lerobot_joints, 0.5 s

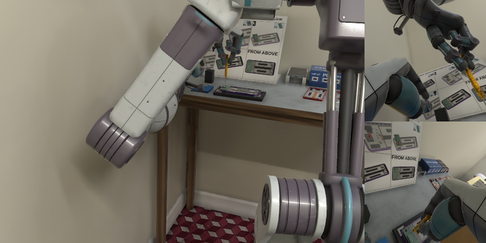R joints 115 -12 -102 78 -102 115 -23, 622 250 947, 1 -4 -100, 37 -93 4, 0, tips 21 46 153, 25 69 155, 9 56 79. L joints 9 34 3 111 23 12 24, 672 355 901, 88 -31 -36, -41 -10 -91, 0, tips 22 -45 154, 25 -71 155, 9 -55 93. Torso joints 462. Base. Camera -818 214 1254, 92 13 -37, 15 -99 3
{"right_j1.pos": 114.8, "right_j2.pos": -12.5, "right_j3.pos": -102.4, "right_j4.pos": 78.3, "right_j5.pos": -101.8, "right_j6.pos": 114.5, "right_j7.pos": -22.5, "right_grip.pos": 0, "right_thumb_x.pos": 20.6, "right_thumb_y.pos": 45.9, "right_thumb_z.pos": 152.9, "right_index_x.pos": 24.8, "right_index_y.pos": 68.6, "right_index_z.pos": 154.7, "right_middle_x.pos": 8.8, "right_middle_y.pos": 56.0, "right_middle_z.pos": 78.7, "left_j1.pos": 9.5, "left_j2.pos": 34.2, "left_j3.pos": 3.1, "left_j4.pos": 110.7, "left_j5.pos": 23.2, "left_j6.pos": 11.6, "left_j7.pos": 24.1, "left_grip.pos": 0, "left_thumb_x.pos": 22.0, "left_thumb_y.pos": -45.3, "left_thumb_z.pos": 153.7, "left_index_x.pos": 24.6, "left_index_y.pos": -70.8, "left_index_z.pos": 155.0, "left_middle_x.pos": 8.6, "left_middle_y.pos": -54.5, "left_middle_z.pos": 92.6, "t1.pos": 461.9, "forward.pos": 0.0, "left.pos": 0.0, "turn_left.pos": 0.0}

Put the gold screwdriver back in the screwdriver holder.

{"right_j1.pos": 112.9, "right_j2.pos": -0.9, "right_j3.pos": -100.2, "right_j4.pos": 98.1, "right_j5.pos": -128.0, "right_j6.pos": 99.1, "right_j7.pos": -60.6, "right_grip.pos": 0, "right_thumb_x.pos": 24.7, "right_thumb_y.pos": 63.9, "right_thumb_z.pos": 146.9, "right_index_x.pos": 27.5, "right_index_y.pos": 50.1, "right_index_z.pos": 147.9, "right_middle_x.pos": 8.8, "right_middle_y.pos": 56.0, "right_middle_z.pos": 78.6, "left_j1.pos": 9.5, "left_j2.pos": 34.2, "left_j3.pos": 3.2, "left_j4.pos": 110.7, "left_j5.pos": 23.2, "left_j6.pos": 11.7, "left_j7.pos": 24.1, "left_grip.pos": 0, "left_thumb_x.pos": 21.8, "left_thumb_y.pos": -45.4, "left_thumb_z.pos": 153.7, "left_index_x.pos": 24.4, "left_index_y.pos": -70.8, "left_index_z.pos": 155.6, "left_middle_x.pos": 8.6, "left_middle_y.pos": -55.1, "left_middle_z.pos": 92.7, "t1.pos": 462.5, "forward.pos": 0.0, "left.pos": 0.1, "turn_left.pos": 0.0}
